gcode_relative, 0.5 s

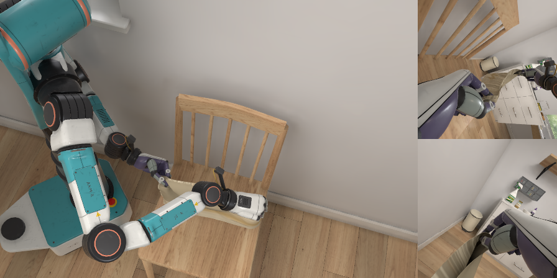R 457 -564 793, 36 -12 -93, 72 -60 36, 0, tips 19 48 121, 23 62 122, 6 48 123, -8 29 64, -17 30 57. L 246 -327 739, -2 -100 5, -89 4 46, 0, tips 16 -40 123, 24 -52 120, 4 -47 123, -8 -28 64, -17 -31 56. Camera 42 -901 2142, 26 41 -88, 88 -48 3

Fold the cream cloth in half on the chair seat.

T1 G91 G1 X-32.9 Y-20.1 Z-69.9 A-1.4 B4.4 C-8.4 S0.0
T2 G91 G1 X-36.7 Y-16.1 Z-26.8 A5.2 B1.8 C-6.3 S0.0
